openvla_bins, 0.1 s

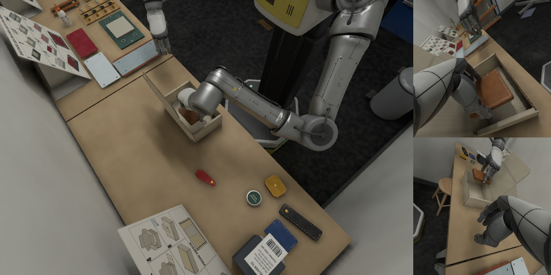R -173 -395 959, 5 40 91, 12 91 -40, 31, tips 15 27 134, 25 74 136, 7 74 135, -11 74 131. L -51 -112 858, 4 39 92, 65 69 -32, 58, tips 10 2 134, 16 -98 138, 7 -48 68, -11 -47 60. Base. Camera 1654, -5 -40 -91

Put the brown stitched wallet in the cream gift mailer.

128 128 128 128 128 128 76 128 128 128 128 128 128 128 128 128 128 128 128 121 122 132 128 128 128 108 128 128 128 128 128 128 128 128 128 128 128 128 128 128 128
